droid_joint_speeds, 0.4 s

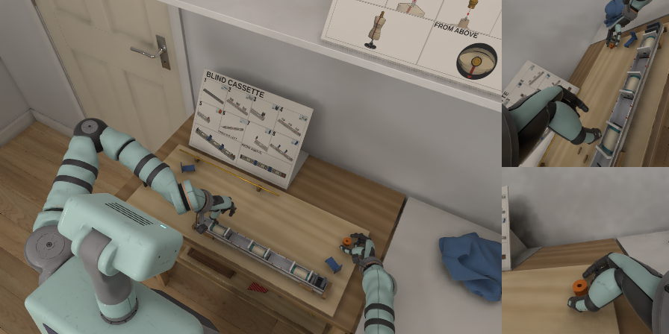R joints 36 62 -36 78 120 -25 21, 616 -315 26, 22 79 -57, 97 -26 0, 27, tips 13 12 105, 13 67 105, 5 37 62. L joints 103 52 -89 128 76 -78 107, 441 27 139, 1 0 -100, -91 42 -1, 22, tips 12 -15 104, 13 -64 105, 6 -36 62. Torso joints 206. Base. Camera -39 -340 1128, 54 31 -78, 50 -87 0

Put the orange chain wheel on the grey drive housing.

[-0.01, -0.03, 0.02, -0.03, 0.01, -0.01, -0.04, 0.93, 0.000, 0.038, 0.000, 0.000, -0.038, 0.000, 0.000, 0.000, 0.000, 0.00, 0.00, 0.00, 0.00, 0.00, 0.00, 0.00, 0.72, 0.000, 0.000, 0.000, 0.000, 0.000, 0.000, 0.000, 0.000, 0.000, 0.000, 0.000, 0.000, 0.000]
